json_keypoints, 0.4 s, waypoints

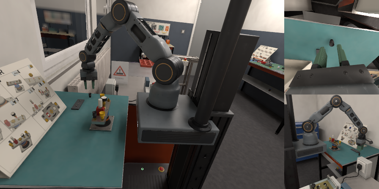R 470 -256 75, -1 1 -100, -95 -30 0, 32. Base. Camera 234 634 480, -10 -89 -44, -99 6 10
{"arm": {"points": [470.6, -257.2, 195.5, 494.6, -248.5, 75.4, 445.3, -263.9, 75.6]}, "base": [0.0, 0.0, 0.000]}

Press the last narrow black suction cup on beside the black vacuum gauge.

{"arm": {"points": [473.0, -260.5, 177.1, 497.3, -253.1, 57.1, 448.4, -268.1, 57.1]}, "base": [0.0, 0.0, 0.001]}
